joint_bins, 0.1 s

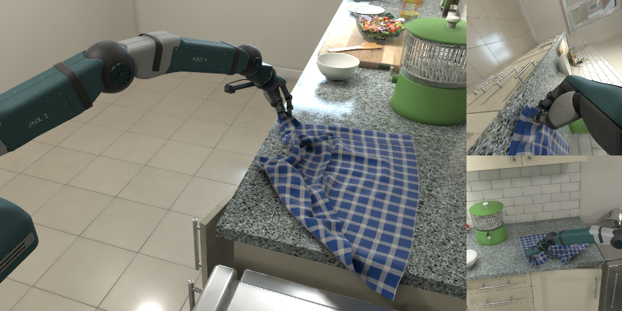R joints 30 66 41 26 -35, 763 -421 959, 3 -42 -91, 100 -6 6, 0, tips 15 35 125, 22 50 126, 3 49 125. Torso joints 631. Camera -310 -640 1523, 79 27 -55, 33 -94 1

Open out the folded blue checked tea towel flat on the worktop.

126 132 116 133 132 0 128 128 128 128 128 128 128 128 128 128
